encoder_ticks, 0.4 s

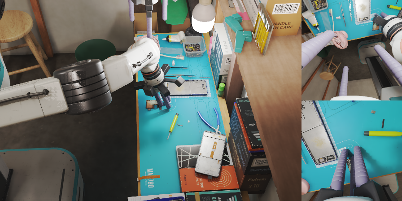R joints 105 -1 56 82 73 67 -141, 643 101 18, 30 -2 -95, 41 -90 15, 21. L joints 156 5 0 101 12 -65 19, 591 267 248, 0 0 -100, 0 -100 0, 116. Torso joints 605. Camera 566 -740 980, 2 66 -75, 100 -4 -1
3239,2042,2682,2984,2879,2807,445,21,3825,2105,2053,3195,2183,1310,2267,116,605

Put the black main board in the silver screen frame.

3247,2044,2680,3019,2863,2805,482,21,3826,2105,2053,3195,2183,1309,2267,116,605
